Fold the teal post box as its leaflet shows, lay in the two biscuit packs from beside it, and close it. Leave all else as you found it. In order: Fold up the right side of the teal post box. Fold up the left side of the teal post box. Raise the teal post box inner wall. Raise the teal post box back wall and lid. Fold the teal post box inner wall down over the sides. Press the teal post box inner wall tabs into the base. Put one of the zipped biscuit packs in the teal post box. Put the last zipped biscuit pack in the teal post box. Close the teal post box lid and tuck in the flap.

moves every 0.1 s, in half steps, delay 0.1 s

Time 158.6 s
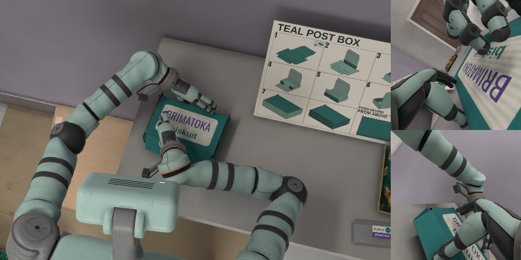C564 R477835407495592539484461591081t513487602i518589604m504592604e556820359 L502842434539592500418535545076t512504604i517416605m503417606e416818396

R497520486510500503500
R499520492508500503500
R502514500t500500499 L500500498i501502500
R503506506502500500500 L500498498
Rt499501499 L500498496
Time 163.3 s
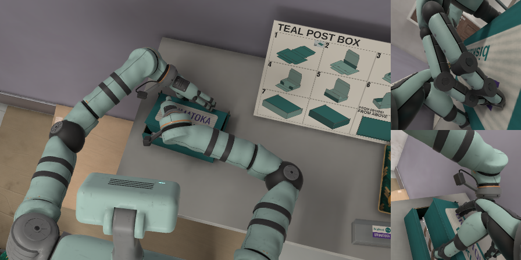C564 R480834418500600507483493598077t515495604i517584605m503586604e552809364 L501839435539592500418534545074t511504604i518417605m503417606e416816396

R503514508490498499500t498509502i500495502m500499501 L500504496500498498500t509500501
R500518504488500499500t497505502i501497502m500500501 Lt512500501
R500524502488500497500t497502501i501498501m500501501 Lt514498501
R500526502486500497500t497500501i501499501m500501501 Lt515497501
R502524504486500497500t496504501 Lt517497501
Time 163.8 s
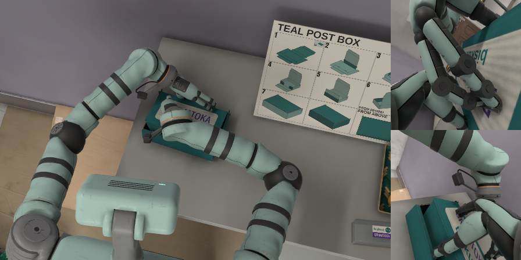C564 R480834419500600503483497598081t517492604i517586605m503585605e551808365 L501839434539592500418535546077t506506603i518417605m503417606e416817396

Rt496505501i500501499m500501500 Lt516497501
R502508502494498499500t496505501i500503499 Lt514498501
Rt499496499i500506498m500503500
Rt499492497i500509497m500508499 Lt503499501
Ri500508497m500509499
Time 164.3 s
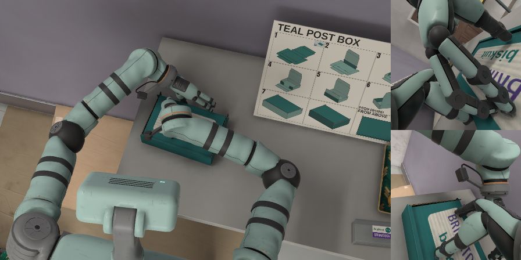C564 R480837419501600497482503598078t513494604i518584606m504586605e551808365 L501840435539592500418535545074t522504605i518417605m503417606e415817396

Rm500508498 Lt500499500
Rm500502499 Lt498500500
Rm500499500 Lt497501499
Rm500497500 Lt492502499
Lt492501499
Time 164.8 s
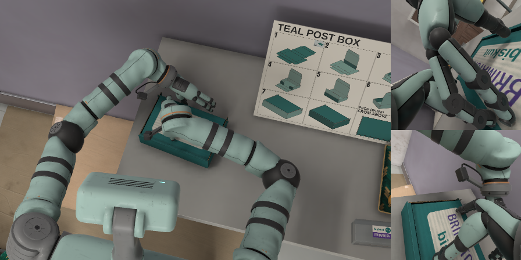C564 R480837419501600497482503598081t513487602i518588604m504594604e550808365 L501840435540592500418535544074t521503605i518417605m503417606e415817396

Rm500499500
hold
hold
R500486496 L500488500t499505500i500496500m500495500
R501462494 L501466506t500507499i500495500m500494500
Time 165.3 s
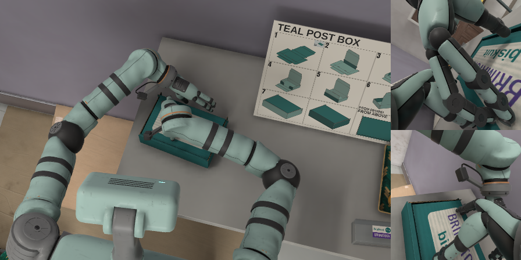C564 R480837419501600497482503598081t513487602i518588604m504592604e550808365 L501840435540592500418535544075t513504604i518417605m503417606e415817396

R512452477 L485452511498498502500i500495499
R528452455500502500500 L459450514497492506500
R543460440500504500500 L437454516495488509500
R551468427502502500500 L421460515493488509500
R555472421500502500500 L413466516491488511500e444468503
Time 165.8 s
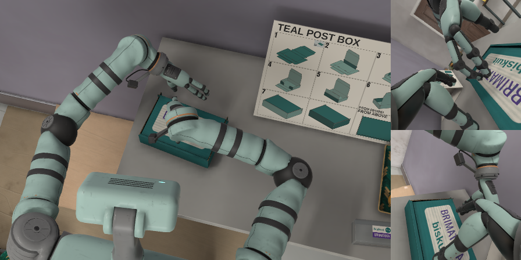C564 R486825411501600498484502599081t513487602i518588604m504592604e558800363 L493828439536593500414533539081t513511603i518412605m503411606e410810398

R555472421500504500500 L413468516491486511500e446464501
R555472421 L413468516491486511500
R557474420498502498500 L413468514491486511500
R548478431498502498500 L429476511493488509500
R532484451 L452484506497494506500
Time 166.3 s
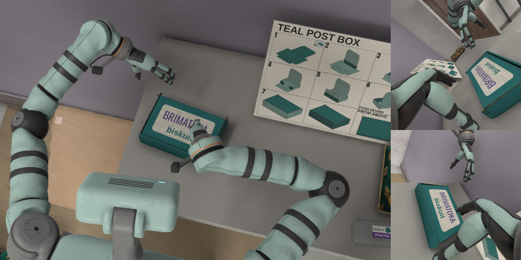C564 R501817389501600500486500599081t513487602i518589604m504592604e576790349 L469818444527596497407527524081t513511603i518412605m503411606e394802398

R518492474 L474492504498496504500
L490498501
L498500498
R500500496500502500500
R500500496
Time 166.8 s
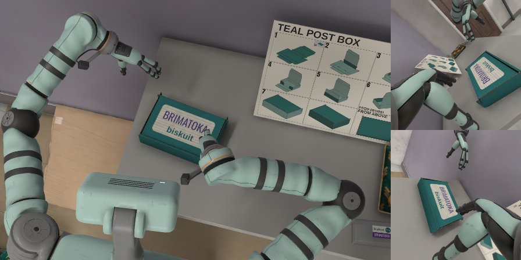C564 R505815383501600499486501599081t513487602i518589604m504592604e581787344 L462816446524597496405524520081t513511603i518412605m503411606e390800397

R500502498500500500500
hold
hold
hold
hold
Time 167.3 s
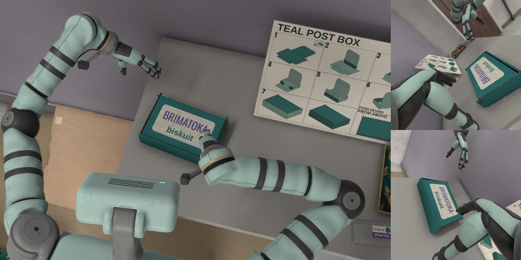C564 R505815383501600499487501599081t513487602i518589604m504592604e581786344 L462816446524597496405524520081t513511603i518412605m503411606e390800397

hold
hold
hold
hold
hold
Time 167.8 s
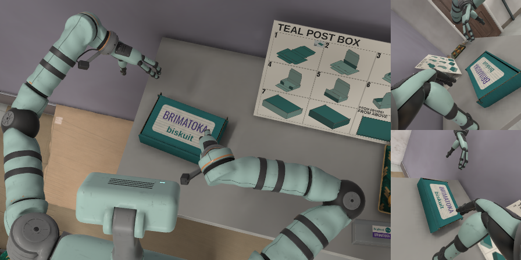C564 R505815383501600499487501599081t513487602i518590604m504592604e581786344 L462816446524597496405524520081t513511603i518412605m503411606e390800397

done
